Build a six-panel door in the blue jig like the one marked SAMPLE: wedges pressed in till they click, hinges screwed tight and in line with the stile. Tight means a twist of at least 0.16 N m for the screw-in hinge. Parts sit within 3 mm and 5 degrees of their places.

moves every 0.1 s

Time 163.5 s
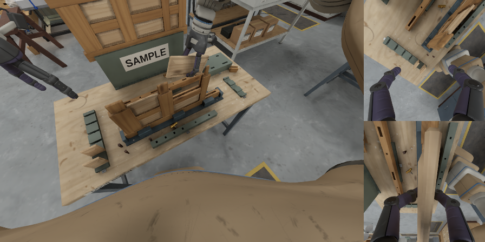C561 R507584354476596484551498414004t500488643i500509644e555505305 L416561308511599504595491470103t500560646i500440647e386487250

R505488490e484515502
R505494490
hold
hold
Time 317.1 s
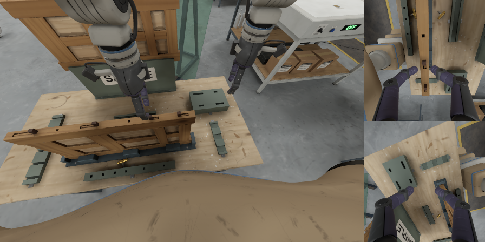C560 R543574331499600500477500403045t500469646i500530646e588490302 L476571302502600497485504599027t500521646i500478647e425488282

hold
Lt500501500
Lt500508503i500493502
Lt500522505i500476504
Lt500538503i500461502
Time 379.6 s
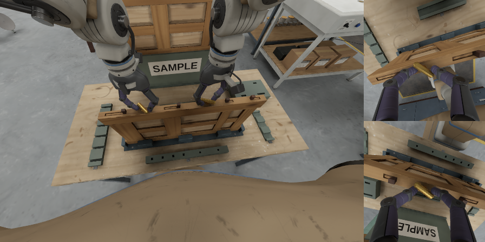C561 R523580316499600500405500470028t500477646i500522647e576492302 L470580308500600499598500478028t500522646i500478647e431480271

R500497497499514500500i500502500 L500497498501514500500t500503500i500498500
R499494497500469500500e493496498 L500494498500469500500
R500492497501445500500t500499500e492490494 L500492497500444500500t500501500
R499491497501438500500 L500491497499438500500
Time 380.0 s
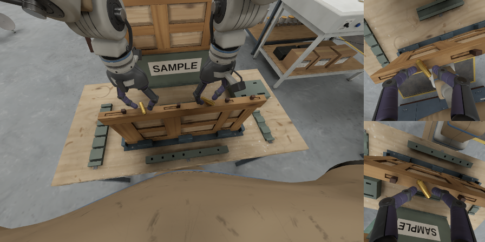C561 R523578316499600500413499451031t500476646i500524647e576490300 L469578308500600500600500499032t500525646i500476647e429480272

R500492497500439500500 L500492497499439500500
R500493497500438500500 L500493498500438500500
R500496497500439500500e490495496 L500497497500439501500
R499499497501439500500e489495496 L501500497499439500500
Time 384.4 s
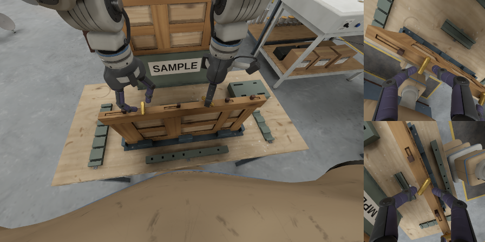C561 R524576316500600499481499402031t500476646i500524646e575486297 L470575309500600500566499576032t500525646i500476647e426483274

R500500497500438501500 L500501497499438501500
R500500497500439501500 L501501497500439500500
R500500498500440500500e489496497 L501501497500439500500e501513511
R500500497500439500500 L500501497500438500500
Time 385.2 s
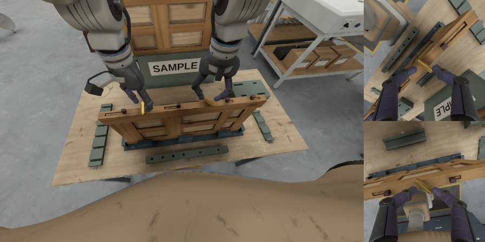C561 R524576316500600499600500500031t500476646i500524646e572480291 L470576308500600500413500550032t500525646i500476647e423491280

R500510497501461501500 L500511497500461500500e505510508
R500514497500485500500t500502500i500497500 L500515497500485500500t500499500
R500511497500518500500t500506498i500491498 L501511498500518500500t500493498i500508498
R500505498500546500500t500502500i500497500 L501505497500545500500t500497500i500503500
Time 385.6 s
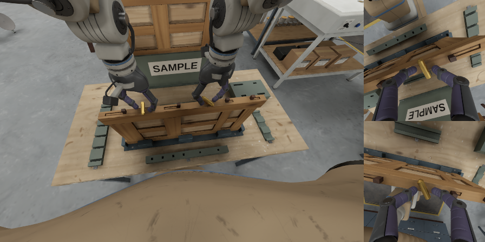C561 R524580316500600499597500524027t500478646i500521646e570481292 L470580309500600500404500527029t500523646i500477646e423493282

R500501497500560500500t500508498i500489497 L500502497500560500500t500492498i500511497
R500501497500562500500t500514495i500480492 L500500497500563500500t500501501i500499501
R500501497500562500500t500498501i500503501e497513512 L501500497500562500500t500501500e509495497
R500500497500562499500i500506502 L501500497500561500500i500497501
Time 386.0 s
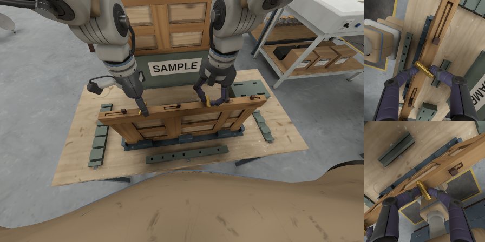C561 R524581316500600499581500442014t500484644i500515644e573484296 L470581308500600500459500591024t500521646i500480646e425489279

R499500497500562499500t500493502i500509503 L501500497500562500500t500502500
R499500498500562500500t500496501i500506502 L501500497500562499500e509496498
R500500498500563500500t500497501 L500500498500562499500
R500500497500562500500t500499501e497512510 L500500498500562500500
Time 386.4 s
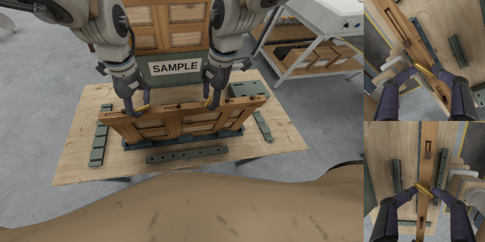C561 R524581316500600500507500400031t500476646i500524647e574488298 L470581308500600500544500590028t500523646i500478647e427485276

R500501497499563500500 L500500497500563500500t500499500i500501500
R500501497499563500500t500501500i500499500 L500500497500563500500i500502500
R500501497500563500500 L500501498500562499500t500495499i500507498
R500500497500562499500t500502499i500498499e495511508 L500500498500561499500t500492497i500511496e512498498
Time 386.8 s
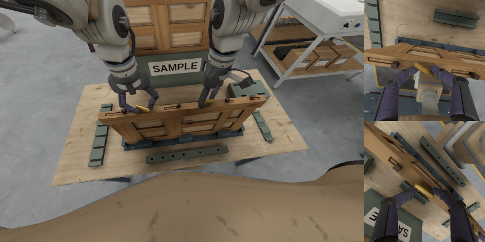C561 R523581316500600500427499432031t500476647i500524648e575491301 L470581308500600499597501523027t500522646i500479647e430482273

R500500497499563499500i500497499 L500500497500563499500t500493498
R500500497499554500500t500499499i500500499 L501499497501555500500t500497499i500506498e507504503
R500497497500514500500 L501497498501515500500t500501501i500499501
R500494497500469500500e493495497 L500494498500468500500t500504501i500496501
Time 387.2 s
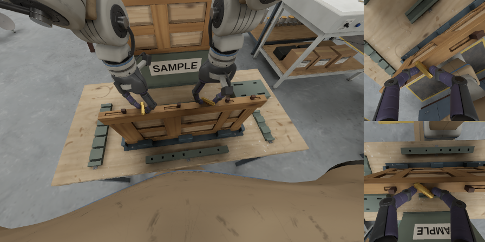C561 R524580316500600499401500487032t500475646i500524647e575493302 L470580308500600500592500461020t500518645i500482646e431480271

R499491497500445500500 L500491497500444500500t500506501i500494501
R499491497500439500500 L500491497500439500500
R500492497500438500500 L500492497500438500500
R500494497500439501500e493493495 L500494498500439500500
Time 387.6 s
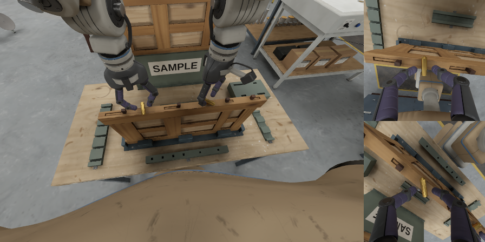C561 R524577316500600499441500419032t500475646i500524647e575488299 L470577309500600500591500541031t500524646i500477646e428482273

R500497497500438501500 L500497498499438500500
R500498497500438500500 L500499497499438500500
R500500497500439500500 L500501497500439500500e501514512
R500500497500439500500 L501501497500438500500
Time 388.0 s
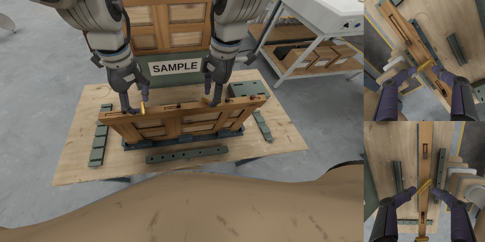C561 R524576316500600499524499403032t500475646i500524647e574484296 L469576309500600500527500596031t500524646i500476646e425485276

R500500497500439501500e490497497 L501501497500439500500
R499500497500439501500 L500500497500439500500
R500500498500439501500 L500500497499440500500
R500500498501440500500 L500501497499440500500
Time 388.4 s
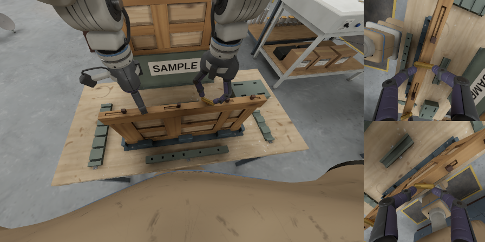C561 R524576316500600499590500457032t500475646i500524647e573481292 L470575309500600500443500583031t500524646i500476646e423489279

R500502497501439500500e487498499 L500503497499439501500e505510509
R499505497500442501500 L500506497500442501500e506506506
R500511497500460501500 L501511497500459500500e505509507
R500515498500484500500t500501500i500499500 L501515497500483500500
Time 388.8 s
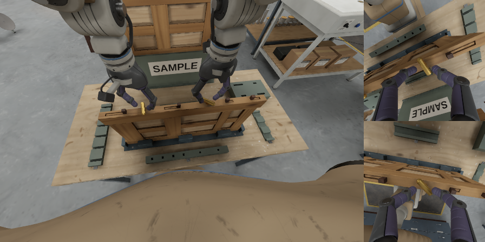C561 R524578316500600500595500531032t500475646i500524647e571479291 L470578309500600500402500521031t500524646i500476646e423492281

R500511498500518500500t500506498i500490497 L500511497500518500500t500494498i500509497
R500505498500545500500t500503500i500497500 L500505497500546500500t500497500i500503500
R500501497500560500500t500508497i500488496e499513513 L500501497500560500500t500492498i500512497
R500501496500562500500t500513496i500481493 L501500497500561500500t500501501i500498501
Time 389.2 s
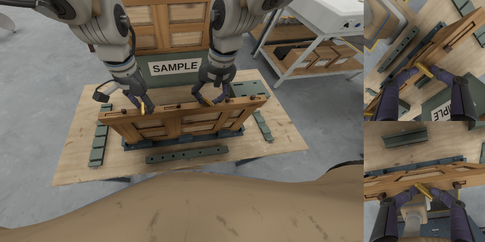C561 R524581316500600500598500483025t500479645i500520646e571482293 L470581308499600500424500564023t500521645i500481646e424491281

R500500497500563500500t500512496i500482493 L500501497500562499500t500497499i500504499e509495497
R500500497500563500500t500508498i500486495 L500500497500563499500t500495498i500507498
R499500498500561500500t500504500i500493499 L500500497500562500500t500496499i500505499
R499500498500562500500t500502500i500497500e496512511 L500500497500562500500i500504499
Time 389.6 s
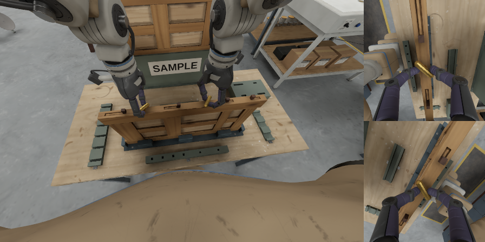C561 R524581316500600500549500413014t500484644i500514644e573486297 L470581308500600500502500600020t500520645i500483645e426487278

R500500497499563500500t500500501i500499500 L500500498500562500500t500498500i500501500
R500500497499562499500t500499500i500499500 L500500498500561500500t500499500
R500501497499562499500t500499500i500501500 L500500497500562500500i500500501e511497498
R500501497500562499500t500499500i500502501 L500500497500562499500t500501500
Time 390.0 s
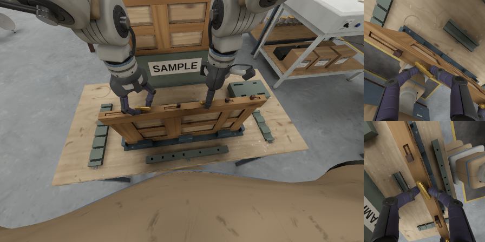C561 R524581316500600499463499407017t500482645i500515645e574489300 L470581308499600499578501562021t500520646i500482646e429483275

R500500497500563500500e497512509 L500500498500563499500
R500500497500562500500t500499501i500502501 L500500498500562499500i500500499
R500501497500561500500t500499500 L501500498501561500500i500500499
R500501497500559500500 L501500498501559500500e508504504
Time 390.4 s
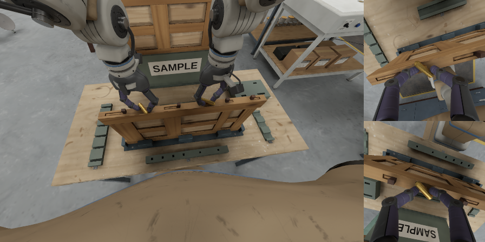C561 R524581316500600500405500470021t500480646i500518646e575493302 L470581308500600500598500479023t500521646i500481646e432480272

R500501497499538500500 L500500498500538500500
R500500497500515500500
L500500498500502499500i500501500
R500500497500500500500 L501500497t500499500i500502500
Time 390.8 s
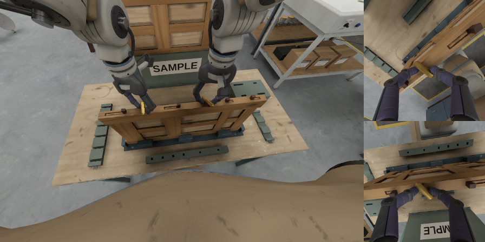C561 R524581316500600500400500503022t500480646i500519647e576494303 L469581309500600500585500448024t500521646i500480646e432480271

L501500497500500500500t500498500
hold
Lt500499500
R500500497500496500500 L500500498500496500500i500501500
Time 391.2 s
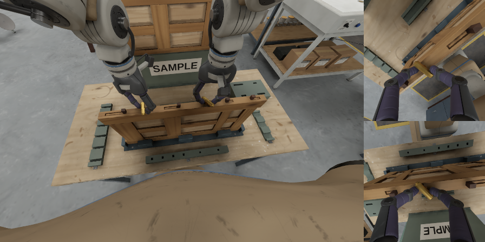C561 R524581316500600499400500503022t500480646i500519647e576494303 L470581308500600500585500448023t500520646i500480646e432480271

R499496497500476500500e493497499 L500497498500476500500
R499493497500454500500t500499500i500501500e492492495 L500493498500454500500t500501500i500499500
R500491497500441500500t500496500i500505500e492491494 L500491498500441500500t500504500i500496500
R500491497500439500500e493492494 L500491497500439500500
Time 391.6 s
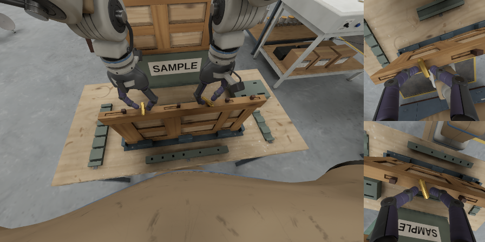C561 R524579316500600499412500452024t500479646i500520647e575490300 L469578309500600500600500498025t500521646i500479647e429481272

R500491497500438500500 L500492497500438500500t500503500
R500493498500439500500i500502500 L500494497500439500500
R499496498500439500500 L500497498499439500500t500501500i500499500
R499499497500439500500e490496497 L500499498499439500500
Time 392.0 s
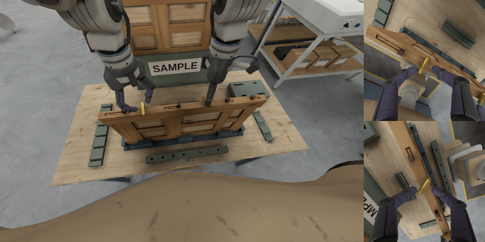C561 R523576316500600499482499402031t500476646i500523647e574486297 L470576309500600500565500576031t500524646i500476647e426484275

R500500497500439500500 L500501497500439501500
R500500497500439501500 L501501496500439501500e503512511
R500501497500439501500 L501501497500439500500e502512511
R501500497500440500500 L500500498500440500500
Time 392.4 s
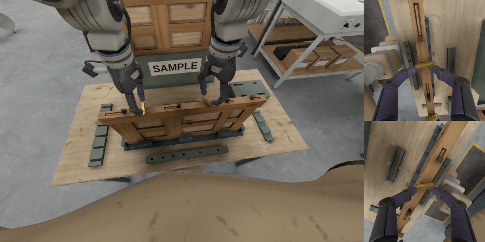C561 R523576316500600499564499423031t500476646i500524647e573482294 L470576309500600500484500599032t500524646i500476647e424487277

R500500497500439500500 L500501497499439500500
R500500497500439501500e489498497 L500501496499439500500
R500503498500438501500 L500503497500438500500e503511508
R500505498501442501500 L500505497500441500500e505507506
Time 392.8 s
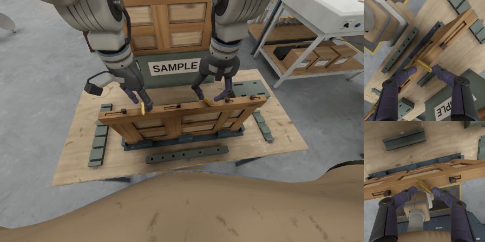C561 R524576316500600499600500499031t500476646i500524647e571479290 L469576309500600500414500551032t500524646i500476647e423491280

R500510497501460500500 L501510497500460500500
R500514497500484500500i500499500 L501514497i500501500
R500512498499516500500t500505499i500490497e496518518 L500512497500515500500t500494498i500510497
R500506498500542500500t500502501i500497500 L500506497500539500500t500497500i500503500
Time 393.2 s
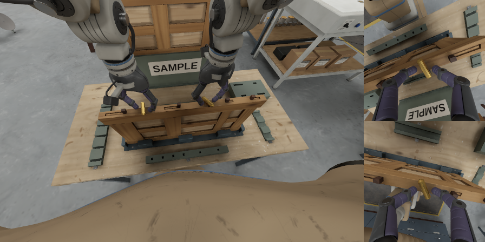C561 R524581316500600499597500525028t500477645i500522646e570481292 L470580309500600500404500527029t500524645i500478646e423493282

R500501497500555500500t500508498i500487496 L500501497500551500500t500491498i500513496
R500500497500558500500t500499501i500502501 L501500497500554500500t500501501i500498501
R500500497500558500500i500503501 L500500497500555500500t500501501i500497501e509495498
R499500497500557500500i500505502 L500500497500554500500t500502501
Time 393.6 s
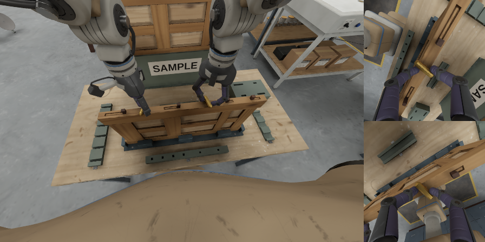C561 R524581316500600499586500449024t500479646i500519646e573485296 L469581308500600500447500585024t500521646i500481646e424490280

R499500497500558499500e496511510 L500500497500554500500i500497501
R500500497500557499500 L500500498500554500500
R500500497500557500500i500501500 L500500498500554499500
R500500498500558500500 L500501497500551499500
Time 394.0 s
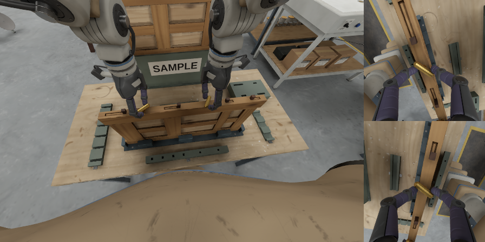C561 R524581316500600500521500402028t500477646i500523647e574487298 L470581309500600500521500598028t500522646i500478647e426486277

R500501498499557500500t500501500i500500499e495512509 L500501497500532500500e508500501
R500501497500554500500i500499499 L500500497500513500500
R500500497500535500500i500498499 Li500501500
Lt500499500
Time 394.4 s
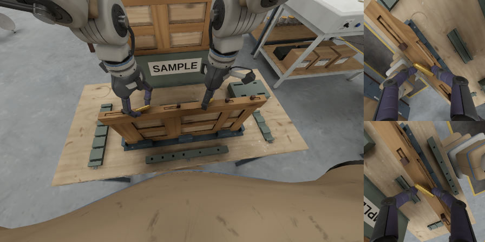C561 R524581316500600500454500411029t500478646i500524647e575490300 L469581309500600500548500588029t500523646i500477647e427485276

R499500497500503500500t500502499i500497499 Li500502500
R500500497i500496499
Lt500498500
Rt500504499i500495499 Li500503499
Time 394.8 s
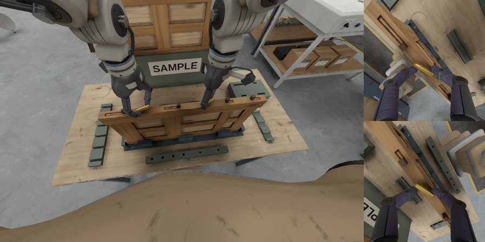C561 R524581316500600500452500412029t500478646i500523647e575490300 L469581308500600500548500588028t500522647i500478647e427485276

Rt500507498i500490497
Rt500511497i500484495 Lt500498499
Rt500511496i500483494 Li500503499
Rt500510497i500485495 L500501497500501500500
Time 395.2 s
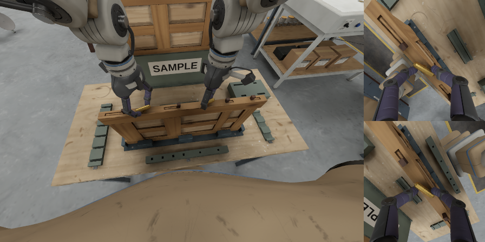C561 R524581316500600500453500412026t500479646i500522646e575490300 L469581308500600500547500588028t500522646i500478647e427485276

Rt500508497i500488496 Lt500497499
Rt500506498i500490497 Li500503499
Rt500505499i500491498 Li500504499
R499499498500504500500i500493498 L500500498500504500500
R499499498500509500500t500505499 L500500498500509500500
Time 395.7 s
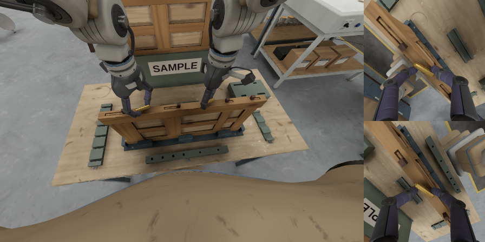C561 R523581316500600500450500414027t500479646i500522647e575490300 L469581309500600500551500586028t500522646i500478647e427485276

R500500497500514500500t500504499i500494498 L500500497500514500500
R500500497500515500500t500503499i500495499 L500500497500516500500t500496499
R500500497499515500500i500496499 L500500497500516500500
R499500497499515500500 L500501497500516500500i500505499
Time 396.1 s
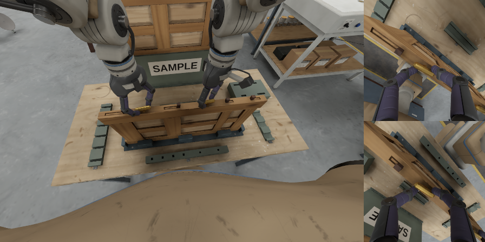C561 R524581316500600499434499425029t500478646i500523647e575491301 L469581309500600500568500574028t500523646i500478647e428484275

R499500497500513500500 L500501497500513500500
Ri500494498
Lt500495499
Rt500504499
Ri500493498 Li500506498
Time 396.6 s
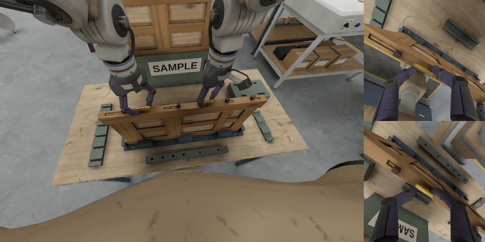C561 R523581316500600500428500431028t500478646i500523647e575491301 L469581309500600500573500568028t500522646i500478647e428484275

R500500497500497500500t500502499i500497499 L500500497500497500500t500500499i500502499
R500500497500490500500t500499500i500500501 L500500497500490500500i500501498
R499499498500485500500t500498500i500502500 L500500497500485500500t500501498
R499497497500484500500t500497500i500503500 L500497498500484500500t500501499i500500499
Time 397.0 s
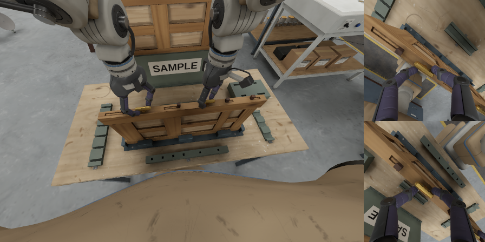C561 R523580316500600500439500421030t500477646i500524647e575491301 L469581308500600500562501578028t500523645i500478645e428484275

R500490497500488500500t500496500 L501490498500488500500t500502500i500499500
R500479497500494500500t500498500i500501500 L500479497500494500500t500502501i500497501
R500470497e494487490 L500470497
R500465496 L500466497
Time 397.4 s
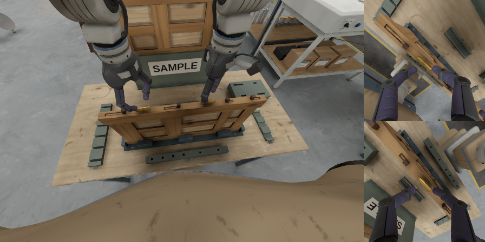C561 R524571316500600500446500416035t500474646i500525647e576486297 L469571308500600500556500583032t500525646i500476646e427481272

R499473496 L500473497
R499487497 L501487497
R500498498
L500501498
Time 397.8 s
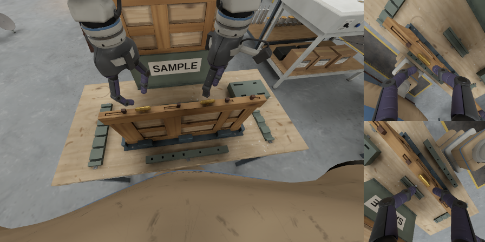C561 R523566317500600500446500416035t500474646i500525647e576483294 L470566309500600500556500583033t500525646i500476646e427478269

hold
hold
hold
hold
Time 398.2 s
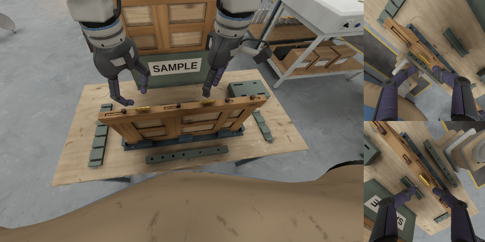C561 R524566316500600500446500416035t500474646i500525647e576483294 L470566308500600500556500583033t500525646i500476646e427478269

hold
hold
hold
hold
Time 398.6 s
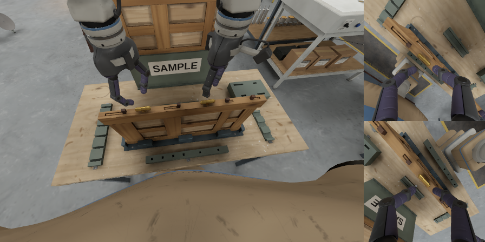C561 R524566316500600500446500416035t500474646i500525647e576483294 L470566309500600500556500583033t500525646i500476646e427478269

hold
hold
